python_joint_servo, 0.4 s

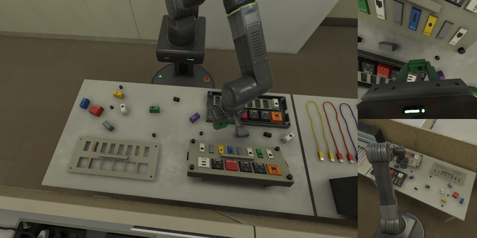R joints -29 48 80 0 52 7, 564 207 801, 1 0 -100, 39 -92 0, 44. Torso joints 380. Base. Camera 843 76 1430, -41 -6 -91, -10 99 -2
arm.servo_j([-0.511, 0.834, 1.401, -0.007, 0.900, 0.114])
arm.gripper.move(0.044)
torso.move(0.380)
base.move(0.000, 0.000, 0.000)

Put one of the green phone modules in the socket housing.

arm.servo_j([-0.656, 0.813, 1.422, -0.002, 0.908, -0.093])
arm.gripper.move(0.032)
